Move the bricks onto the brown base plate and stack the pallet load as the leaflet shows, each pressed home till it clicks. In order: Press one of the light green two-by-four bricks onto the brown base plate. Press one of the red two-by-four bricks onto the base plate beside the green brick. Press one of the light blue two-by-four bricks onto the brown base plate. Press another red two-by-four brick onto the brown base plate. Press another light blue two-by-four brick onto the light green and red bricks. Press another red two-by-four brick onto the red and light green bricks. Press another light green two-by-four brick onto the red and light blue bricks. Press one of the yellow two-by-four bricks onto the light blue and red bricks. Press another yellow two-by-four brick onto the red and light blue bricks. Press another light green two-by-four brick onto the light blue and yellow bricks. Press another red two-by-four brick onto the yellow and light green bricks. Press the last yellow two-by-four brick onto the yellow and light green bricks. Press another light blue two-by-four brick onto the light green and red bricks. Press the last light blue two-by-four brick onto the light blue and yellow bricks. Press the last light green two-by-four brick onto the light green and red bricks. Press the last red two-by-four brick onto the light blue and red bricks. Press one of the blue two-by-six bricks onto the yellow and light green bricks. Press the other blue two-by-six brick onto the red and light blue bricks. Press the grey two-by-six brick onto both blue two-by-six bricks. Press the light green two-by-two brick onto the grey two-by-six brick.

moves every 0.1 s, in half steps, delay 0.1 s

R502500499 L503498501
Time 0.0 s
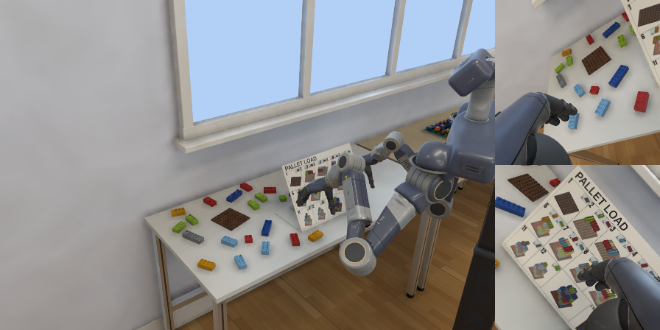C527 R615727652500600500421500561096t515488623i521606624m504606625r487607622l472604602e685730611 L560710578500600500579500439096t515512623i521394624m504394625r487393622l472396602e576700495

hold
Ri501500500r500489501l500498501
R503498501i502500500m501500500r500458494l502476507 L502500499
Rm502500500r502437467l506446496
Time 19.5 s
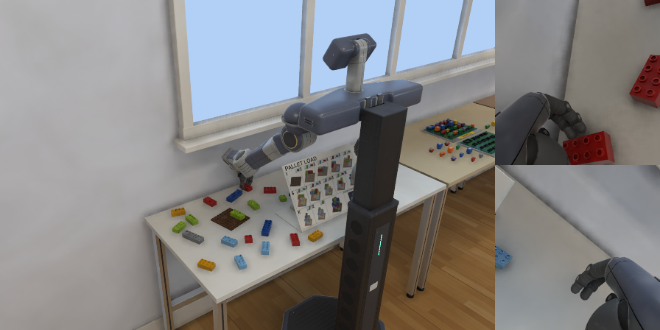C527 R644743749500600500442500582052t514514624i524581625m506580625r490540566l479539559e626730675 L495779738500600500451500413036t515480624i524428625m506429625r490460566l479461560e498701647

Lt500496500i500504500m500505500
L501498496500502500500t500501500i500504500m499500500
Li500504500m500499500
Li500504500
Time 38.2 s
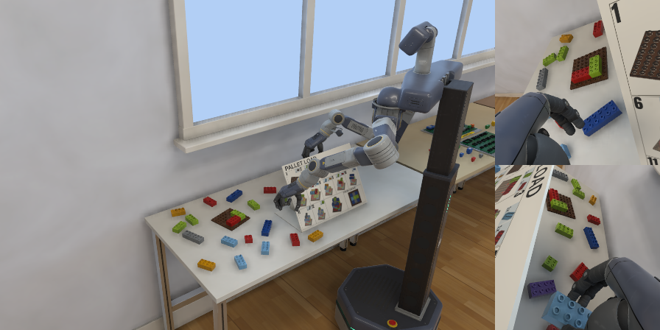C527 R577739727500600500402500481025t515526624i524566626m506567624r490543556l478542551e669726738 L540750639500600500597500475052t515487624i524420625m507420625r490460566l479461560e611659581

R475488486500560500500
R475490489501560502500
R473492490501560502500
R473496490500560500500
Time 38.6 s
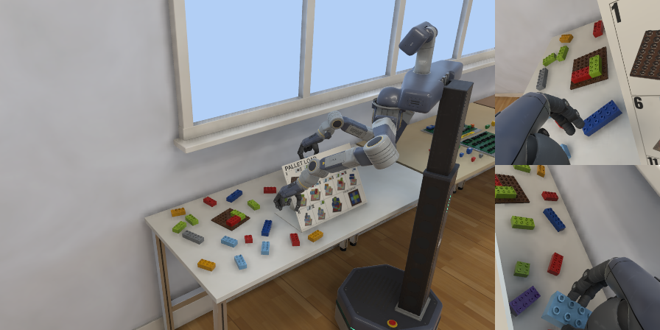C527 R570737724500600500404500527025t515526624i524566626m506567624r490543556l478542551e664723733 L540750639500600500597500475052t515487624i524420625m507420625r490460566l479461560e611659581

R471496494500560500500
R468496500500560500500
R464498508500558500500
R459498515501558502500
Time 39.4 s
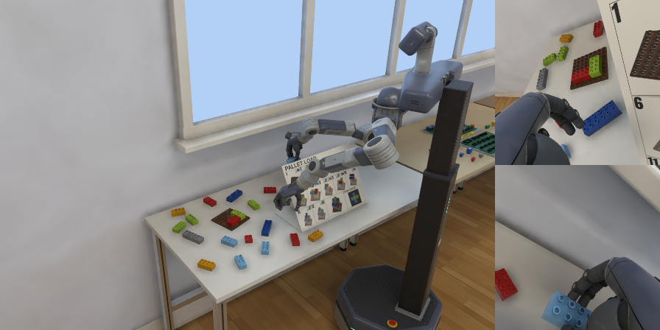C527 R551736729501600500464500593025t515526624i524566626m506567624r490543556l478542551e637699721 L540750639500600500597500475052t515487624i524420625m507420625r490460566l479461560e611659581

R488498511500520503500
R500498503
hold
R504500499500500500500
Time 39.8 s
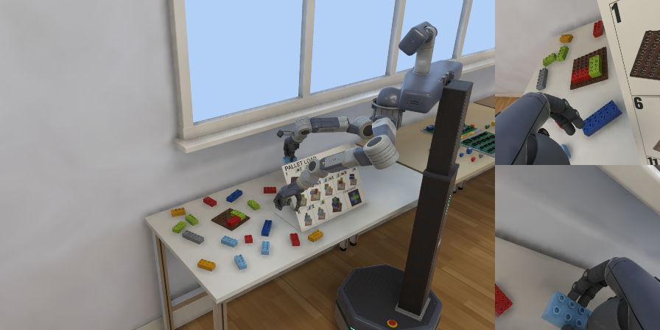C527 R549736730500600500473500596025t515526624i524566626m506567624r490543556l478542551e634694721 L540750639500600500597500475052t515487624i524420625m507420625r490460566l479461560e611659581

R503500500
hold
hold
B501503500
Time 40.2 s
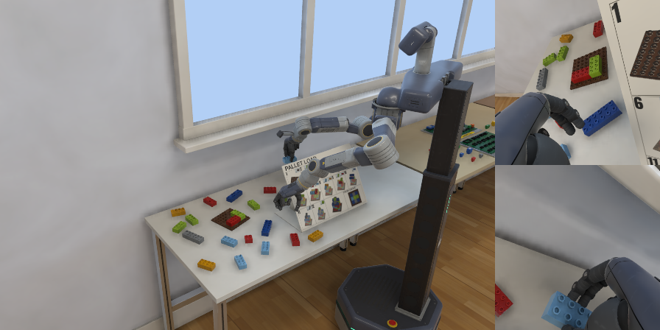C527 R549736730500600500473500596025t515526624i524566626m506567624r490543556l478542551e634694721 L540750639500600500597500475052t515487624i524420625m507420625r490460566l479461560e611659581

B502508500
B503513500
B504518500
B506523500
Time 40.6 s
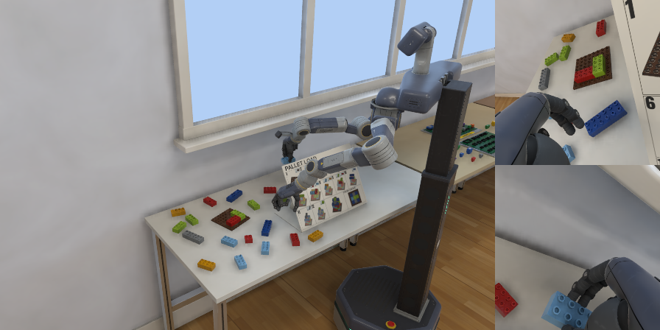C527 R545736727500600500473500596025t515526624i524566626m506567624r490543556l478542551e630694717 L536750635500600500597500475052t515487624i524420625m507420625r490460566l479461560e607659578

B507528500
B508533500
B510537501
B511541501
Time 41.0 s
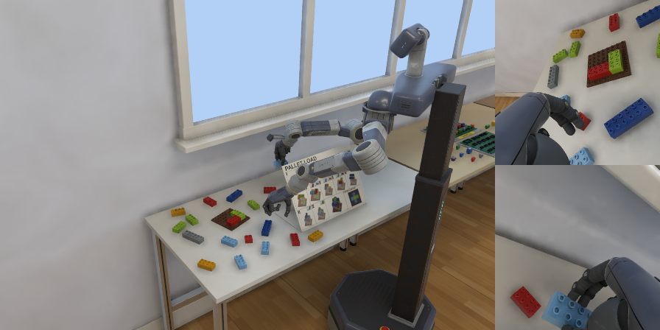C527 R534736717500600500473500596025t515526624i524566626m506567624r490543556l478542551e619694708 L525750626500600500597500475052t515487624i524420625m507420625r490460566l479461560e595659568

B511545500
B512548500
B513551500
B513554500
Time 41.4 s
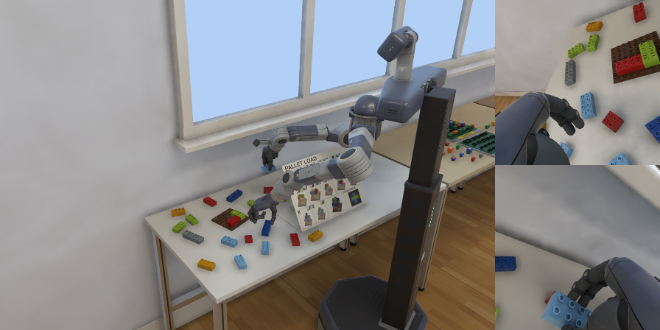C527 R517736703500600500473500596025t515526624i524566626m506567624r490543556l478542551e602694693 L508750611500600500597500476052t515487624i524420625m507420625r490460566l479461560e579659554

B514556500
B515558501
B515559501
B515559500
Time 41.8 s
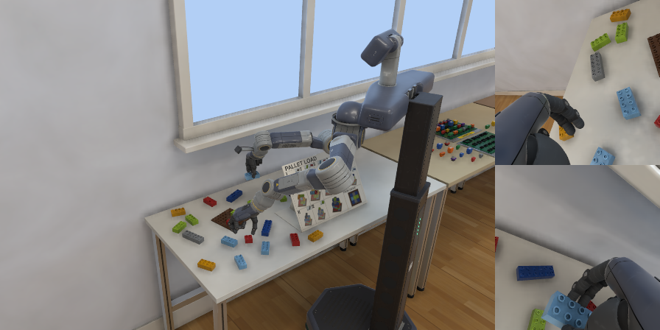C527 R497736685500600500473500596025t515526624i524566626m506567624r490543556l478542551e582694676 L488750594500600500597500476052t515487624i524420625m507420625r490460566l479461560e559659536

B515560500
B515560501
B514559501
B514557500
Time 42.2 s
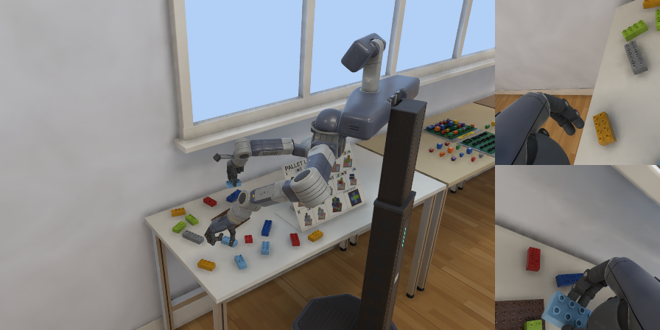C527 R477736667500600500473500596025t515526624i524566626m506567624r490543556l478542551e562694658 L468750576500600500597500476052t515487624i524420625m507420625r490460566l479461560e539659518

B514556500
B514554500
B513552500
B512549500
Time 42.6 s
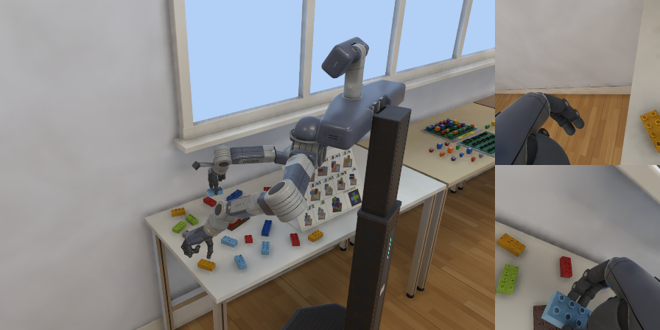C527 R458736651500600500473500596025t515526624i524566626m506567624r490543556l478542551e543694642 L449750559500600500597500476052t515487624i524420625m507420625r490460566l479461560e520659502

B512545501
B511541501
B509538500
B508534500
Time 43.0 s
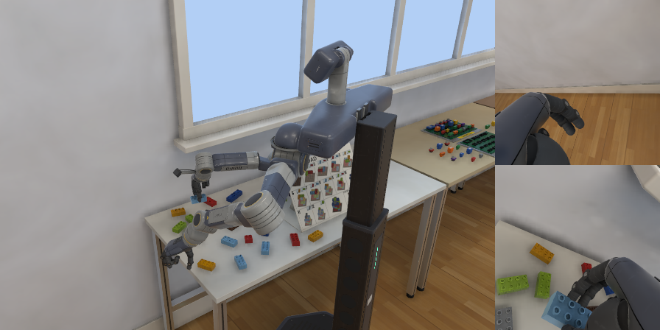C527 R443736638500600500472500596025t515526624i524566626m506567624r490543556l478542551e528694629 L434750546500600500597500476052t515487624i524420625m507420625r490460566l479461560e506659489

B507529500
B506524500
B505519500
B504513500
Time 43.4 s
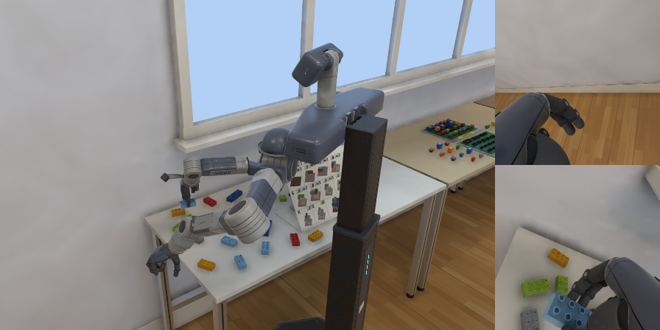C527 R435736631500600500472500596025t515526624i524566626m506567624r490543556l478542551e521694623 L426750539500600500597500476052t515487624i524420625m507420625r490460566l479461560e499659483

B502508500
hold
hold
hold
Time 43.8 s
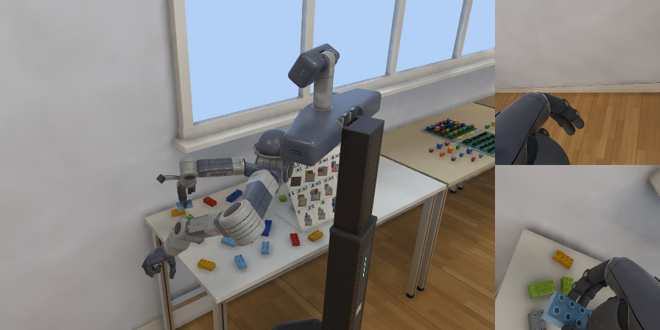C527 R433736629500600500473500596025t515526624i524566626m506567624r490543556l478542551e518694620 L424750538500600500597500476052t515487624i524420625m507420625r490460566l479461560e495659480

hold
hold
R515486511500510500500
R532478529500524500500
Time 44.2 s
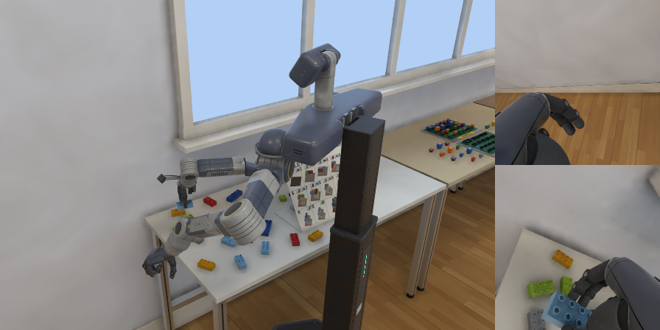C527 R434735630500600500475500597025t515526624i524566626m506567624r490543556l478542551e518694620 L424750538500600500597500476052t515487624i524420625m507420625r490460566l479461560e495659480

R548510547500538500500
R561548560500548500500
R567568565500552500500
R568568565500554500500
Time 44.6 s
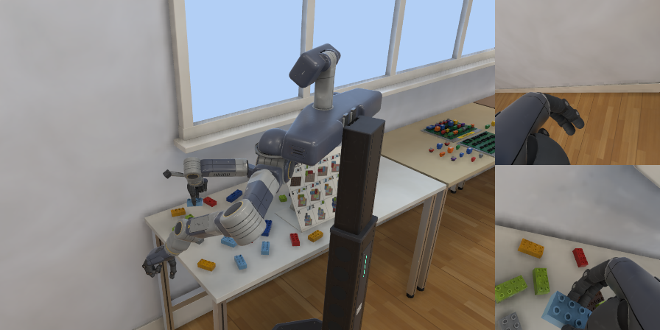C527 R446743642499600500509500600025t515526624i524566626m506567624r490543556l478542551e522701624 L424750538500600500597500476052t515487624i524420625m507420625r490460566l479461560e495659480

R568568565500554500500
R566568563500554500500
R566568563499552498500t505532487i498481493m499487495
R564566560500550497500
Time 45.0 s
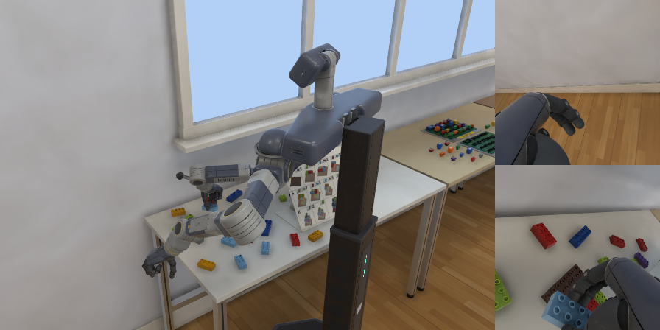C527 R460759656500600500548501587025t515526624i524566625m506567625r490543556l478542551e526707629 L424750538500600500597500476052t515487624i524420625m507420625r490460566l479461560e495659480

R552556549502542499500
R538542534500530500500
R523528518500516500500
R509518506
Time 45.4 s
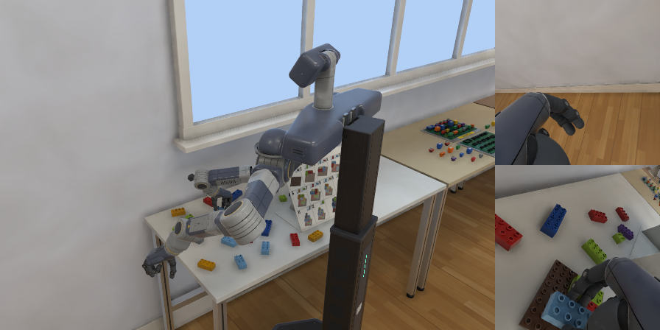C527 R468769664500600500568500573025t515526624i525566625m506567625r490543556l478542551e527708633 L424750538500600500597500476052t515487624i524420625m507420625r490460566l479461560e495659480

hold
hold
hold
R507498503501498502500
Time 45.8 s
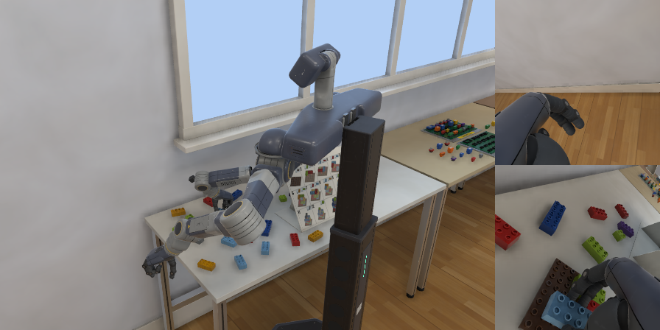C527 R468770664500600500568500573025t515526624i525566625m506567625r490543556l478542551e526708633 L424750538500600500597500476052t515487624i524420625m507420625r490460566l479461560e495659480

R510502503504498502500
R508518501504500502500
R503532500
R501524502
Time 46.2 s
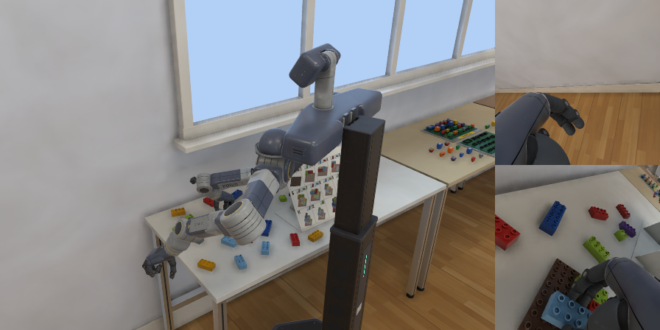C527 R469774665499600502568499574025t515526624i525566625m506567625r490543556l478542551e528709633 L424750538500600500597500476052t515487624i524420625m507420625r490460566l479461560e495659480

hold
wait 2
R504500499
hold
hold
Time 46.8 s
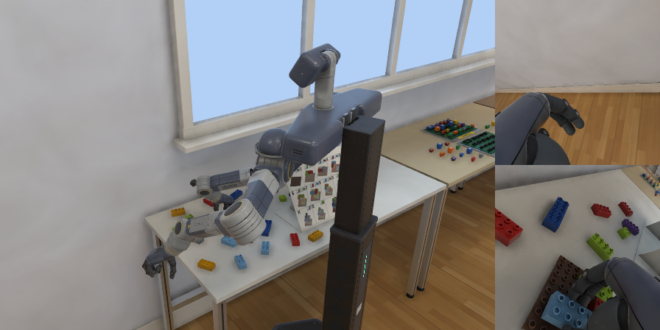C527 R469775665499600502568499574025t515526624i525566625m506567625r490543556l478542551e527709633 L424750538500600500597500476052t515487624i524420625m507420625r490460566l479461560e495659480

hold
hold
R506502498
R508506497
R508508497
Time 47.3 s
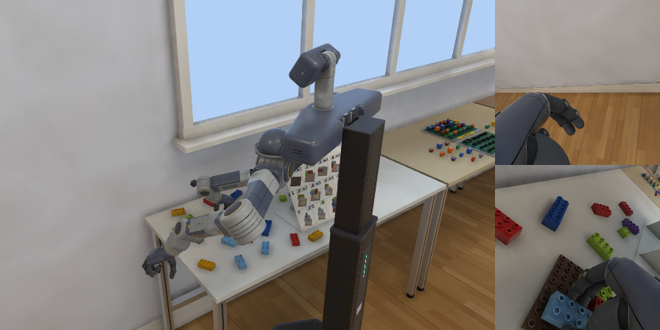C527 R470776664499600502568499574025t515526624i525566625m506567625r490543556l478542551e528709633 L424750538500600500597500476052t515487624i524420625m507420625r490460566l479461560e495659480

R504508499
hold
hold
R503510500
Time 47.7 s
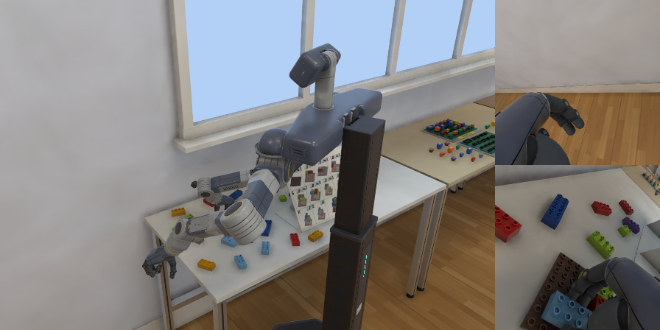C527 R470777664499600503568499574025t515526624i525566625m506567625r490543556l478542551e528709633 L424750538500600500597500476052t515487624i524420625m507420625r490460566l479461560e495659480

R503518500
R503526500
R504534499t504533488i497483495m500486495
hold
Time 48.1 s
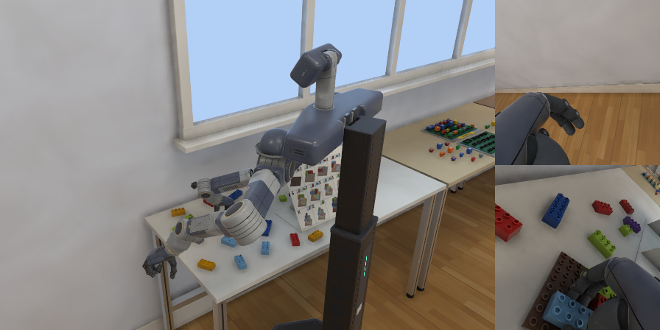C527 R470778664499600503568499573025t514526624i525566625m506567624r490543556l478542551e526708634 L425750537500600500597500476052t515487624i524420625m507420625r490460566l479461560e495659480

R506526501
hold
hold
R506512501t502517496i498491498m500493498
R506500501t500499500i500499500m500499500
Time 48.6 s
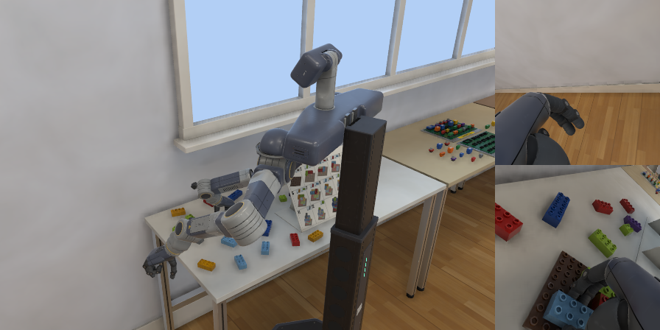C527 R470778664498600503568499573025t514526624i525566625m506567624r490543556l478542551e526708634 L425750537500600500597500476052t515487624i524420625m507420625r490460566l479461560e495659480

R504498499t500499500i500501500m500501500
R503494498t500498500i500503500m500503500
R506468491500492500500t500498500i500504500m500504500
R509440481499482498500t500493500i500508500m500508500r500499502l500499501
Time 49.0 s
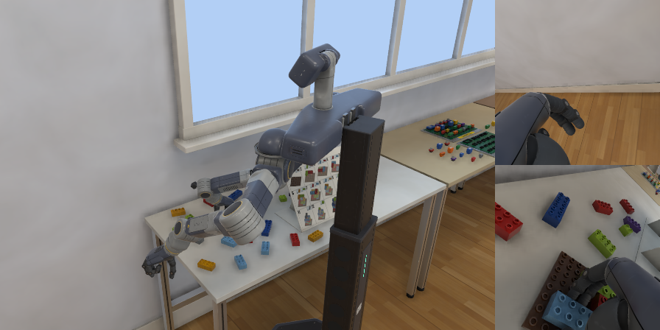C527 R470775663499600502566499575032t514523624i525569626m506570625r490543556l478542551e529711633 L424750538500600500597500476052t515487624i524420625m507420625r490460566l479461560e495659480

R513436469499468498500t501490500i500511499m500511500r500497503l501497503
R515444458499456498500m500507500r500499505l501498505
R516452450499450498500i499505500r500499504l500499503
R517456447499448498500l500500502
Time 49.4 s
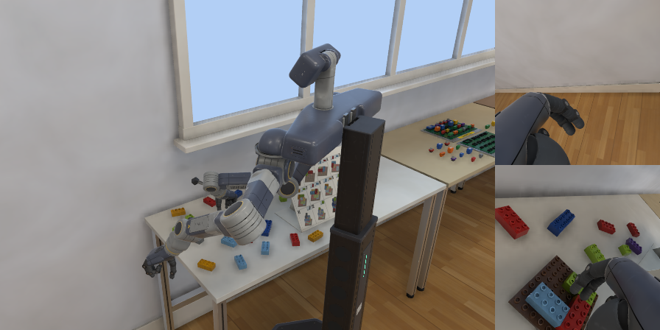C527 R472762655499600501540499591052t515513624i524580625m507580625r490541561l478539555e540719629 L424750538500600500597500476052t515487624i524420625m507420625r490460566l479461560e495659480

R517458447499448498500i499500500m500501500r500500502l500500502
R517456447499448498500r500500502
R517456447500448500500r500500502l501500502
R518458449500448500500r500500502
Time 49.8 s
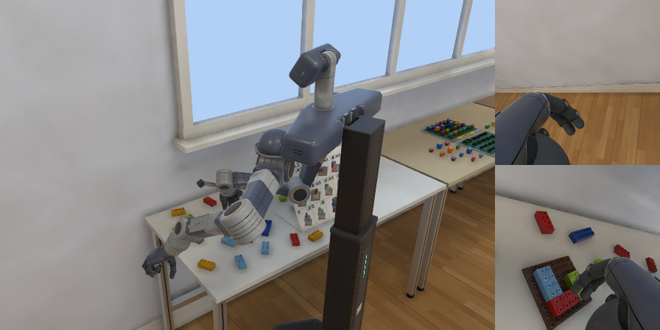C527 R476753643500600500501500600053t515513624i523580625m507580625r490541563l478539557e550724629 L424750538500600500597500476052t515487624i524420625m507420625r490460566l479461560e495659480

R516458450500448500500r500500502l500500502
R515458448500450500500r500500502
R517458447500450500500l500500501
R517458447499448498500
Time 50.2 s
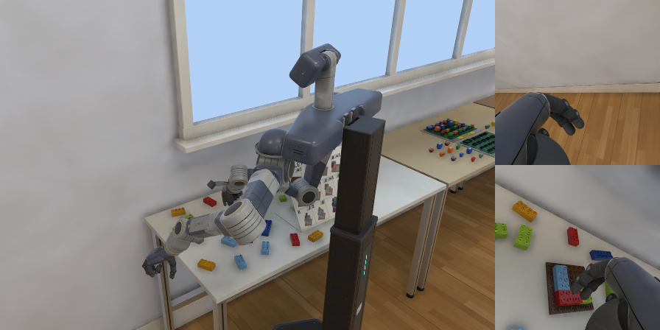C527 R478745632500600501467499594053t515513624i523580625m507581625r490541565l478539559e555726630 L424750538500600500597500476052t515487624i524420625m507420625r490460566l479461560e495659480

R515456448499448498500
R515456448500448500500
R518458449498448501500
R518458449498448501500
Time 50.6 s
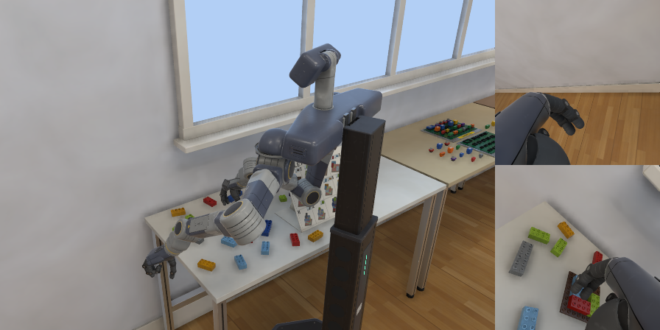C527 R482734619500600500429500570053t515513624i523580625m507581625r490541566l478539559e558727630 L424750538500600500597500476052t515487624i524420625m507420625r490460566l479461560e495659480

R517456447500448500500
R517456447500448500500
R517458447500448500500e489496488
R515458448500448500500e485494486
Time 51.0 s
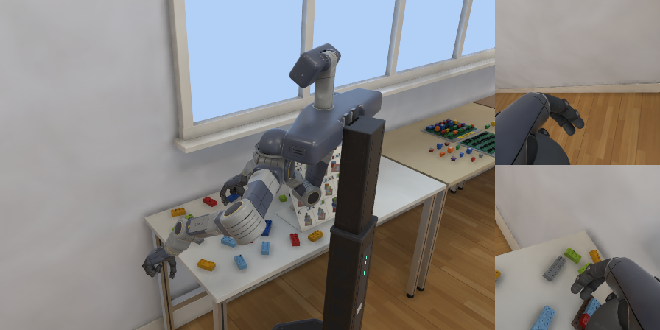C527 R485724607500600501407499536053t515513624i523580625m507581625r490541566l479539559e557727629 L424750538500600500597500476052t515487624i524420625m507420625r490460566l479461560e495659480

R516456450499450498500
R518456449499450498500
R517456447498448501500
R516460452498452501500
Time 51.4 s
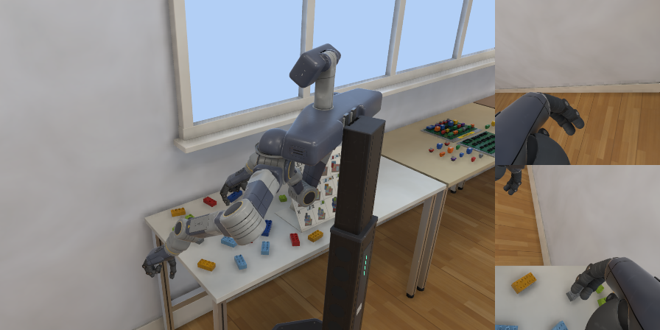C527 R488715595500600500400500498053t515513624i523580625m507581625r490541566l479539559e552724627 L424750538500600500597500476052t515487624i524420625m507420625r490460566l479461560e495659480

R511476470500470500500
R506492491
hold
hold
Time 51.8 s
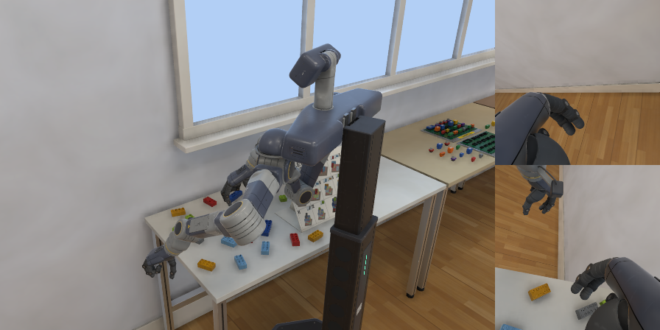C527 R489712592500600501401500484053t515513624i523580625m507581625r490541566l479539559e549723625 L424750538500600500597500476052t515487624i524420625m507420625r490460566l479461560e495659480

hold
hold
B499496500
B497490500
B496483500
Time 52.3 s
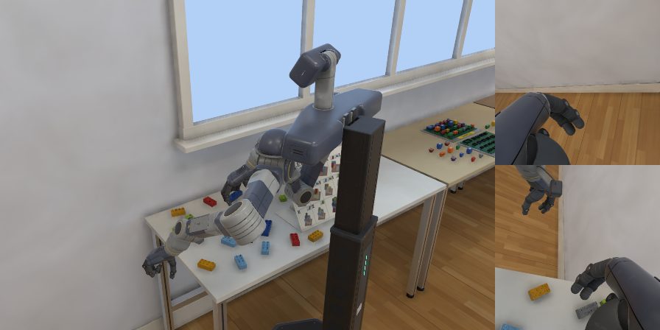C527 R489712592500600501401500484053t515513624i523580625m507581625r490541566l479539559e551723627 L425751538500600500597500476052t515487624i524420625m507420625r490460566l479461560e497659482

B494477500
B492470500
B491463500
B490457500
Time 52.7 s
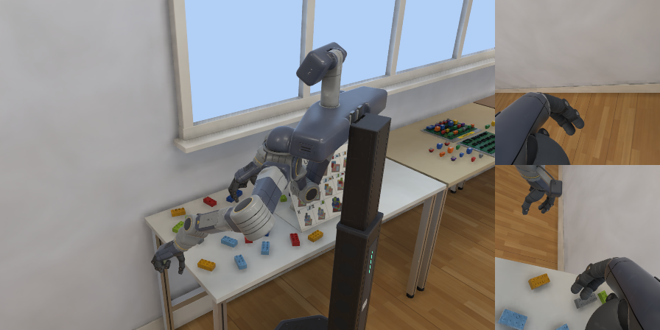C527 R499712600500600500401500485053t515513624i523580625m507581625r490541566l479539559e561723636 L434750546500600500597500476052t515487624i524420625m507420625r490460566l479461560e507659490

B488453500
B487448500
B486443500
B485440500
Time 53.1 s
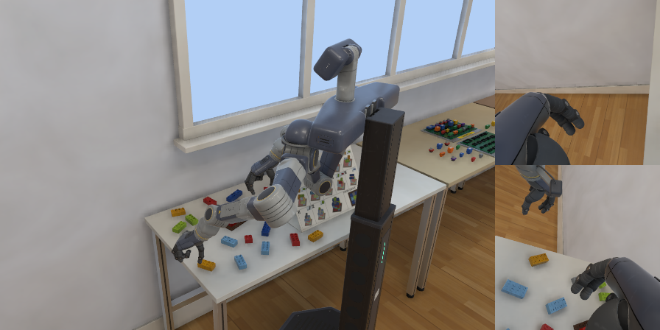C527 R516712615500600500401500485053t515513624i523580625m507581625r490541566l479539559e579723651 L451750561500600500597500476052t515487624i524420625m507420625r490460566l479461560e525659506

B484437500
B484434500
B483432500
B483432500
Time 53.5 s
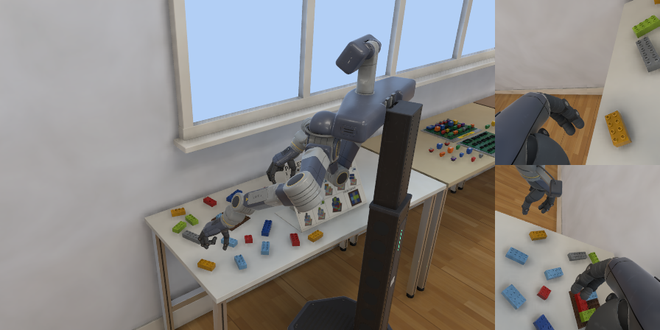C527 R538712634500600500401500485053t515513624i523580625m507581625r490541566l479539559e601723671 L473750580500600500597500476052t515487624i524420625m507420625r490460566l479461560e547659526

B483432500
B483432500
B483433500
B484435500
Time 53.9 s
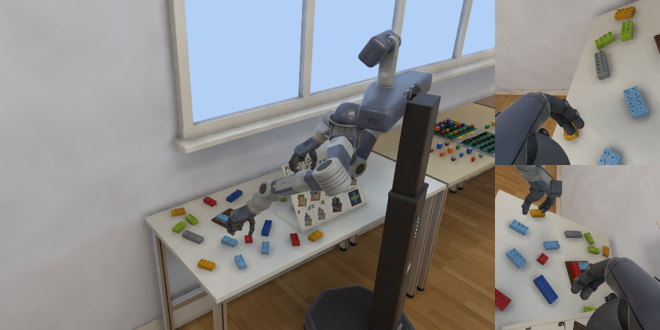C527 R562712655500600500401500485053t515513624i523580625m507581625r490541566l479539559e624723691 L497750601500600500597500476052t515487624i524420625m507420625r490460566l479461560e570659546

B484437500
B485440500
B486444500
B487449500
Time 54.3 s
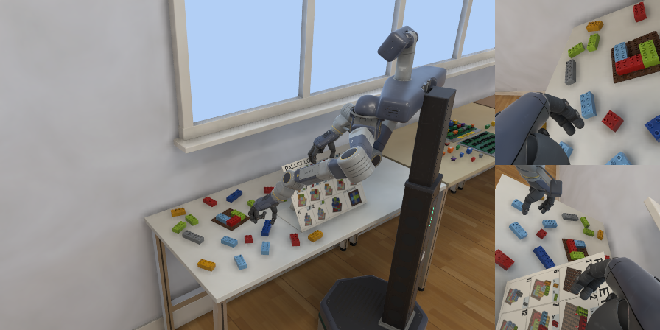C527 R583712674500600500401500485053t515513624i523580625m507581625r490541566l479539559e645723709 L518750620500600500597500476052t515487624i524420625m507420625r490460566l479461560e591659564

B489454500
B490460501
B491465501
B493471500
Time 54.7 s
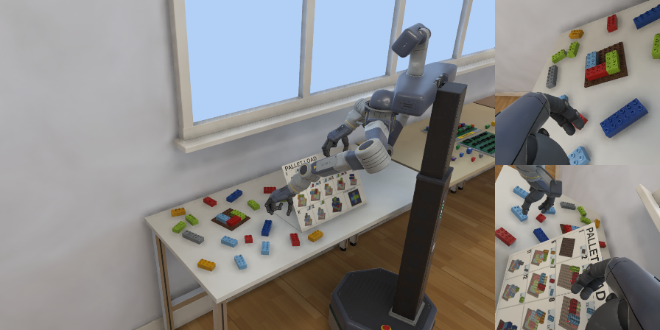C527 R598712687500600500401500484053t515513624i523580625m507581625r490541566l479539559e659723722 L534750633500600500597500476052t515487624i524420625m507420625r490460566l479461560e606659577

B495478500
B496485500
B498492500
hold
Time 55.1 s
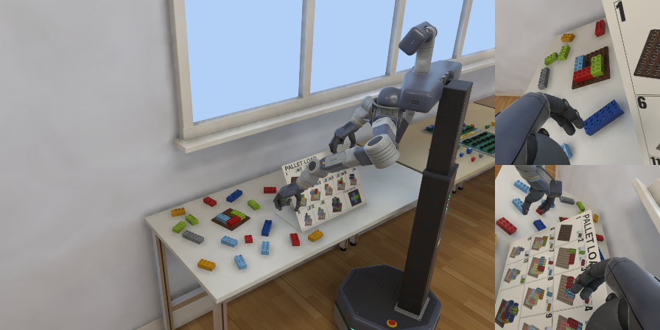C527 R605712693500600500401500484053t515513624i523580625m507581625r490541566l479539559e665723727 L541750639500600500597500476052t515487624i524420625m507420625r490460566l479461560e611659582

hold
hold
hold
hold
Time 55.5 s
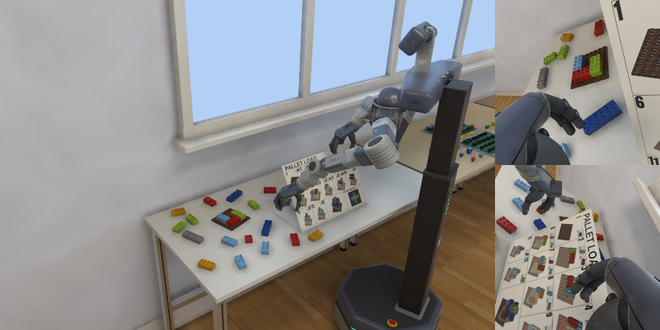C527 R604712692500600501401500484053t515513624i523580625m507581625r490541566l479539559e665723727 L540750638500600500597500476052t515487624i524420625m507420625r490460566l479461560e611659582

hold
hold
hold
R475492520
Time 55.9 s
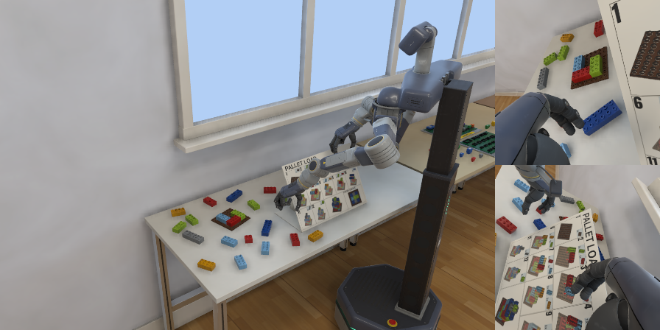C527 R605712693500600500401500484053t515513624i523580625m507581625r490541566l479539559e665723727 L540750639500600500597500476052t515487624i524420625m507420625r490460566l479461560e611659582

R448484541 L503498500
R435484553500498500500
R434486559
R431492565
